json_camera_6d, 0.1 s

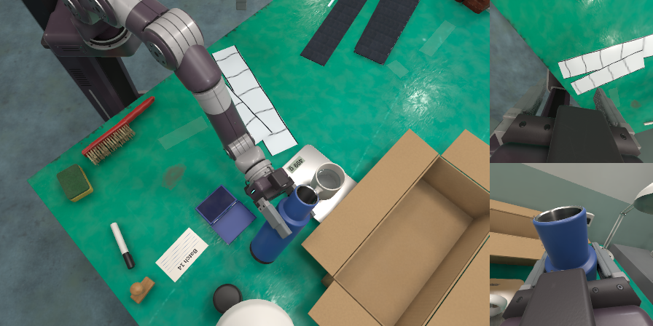R 114 131 715, 57 78 -24, -71 32 -63, 77. L -9 -477 905, -1 40 92, 0 92 -40, 94. Camera 908, 0 -40 -92
{"right": {"position": [0.114, 0.131, 0.715], "rotation": [0.415, -0.534, -0.736, -0.705, 0.323, -0.631], "gripper": 0.077}, "left": {"position": [-0.009, -0.477, 0.905], "rotation": [1.000, 0.006, 0.005, -0.004, 0.917, -0.400], "gripper": 0.094}}

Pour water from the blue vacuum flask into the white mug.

{"right": {"position": [0.099, 0.153, 0.698], "rotation": [0.318, -0.488, -0.813, -0.741, 0.407, -0.534], "gripper": 0.067}, "left": {"position": [-0.009, -0.477, 0.905], "rotation": [1.000, 0.006, 0.005, -0.004, 0.917, -0.399], "gripper": 0.094}}
